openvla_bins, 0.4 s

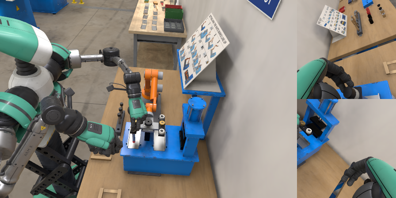R -139 160 624, -5 76 64, 99 -5 14, 37, tips 15 21 124, 24 73 125, 7 73 126, -10 40 66, -21 39 60. L -68 126 915, -8 79 61, -32 -60 73, 17, tips 15 -28 124, 24 -61 126, 5 -59 124, -10 -43 56, -22 -42 51. Base. Camera 1005, 6 -76 -64

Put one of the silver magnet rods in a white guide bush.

128 128 128 128 128 128 99 128 128 128 128 128 128 128 128 128 128 128 128 128 128 128 128 126 126 128 128 128 77 128 131 128 128 122 128 128 122 129 128 130 131 128 128 130 128 128 128
